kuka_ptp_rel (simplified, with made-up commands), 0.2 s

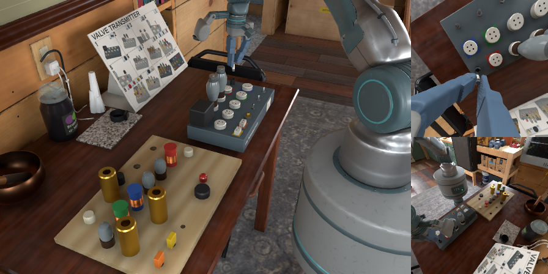R joints 31 52 74 4 55 -1, 619 -331 138, 3 5 -100, 53 85 5, 8. Torso joints 184. Camera -32 693 696, 48 -64 -59, -80 -60 0

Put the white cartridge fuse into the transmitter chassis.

PTP_REL {A1 0.10, A2 1.11, A3 0.34, A4 0.09, A5 -1.44, A6 -0.24}
GRIP(0.4)
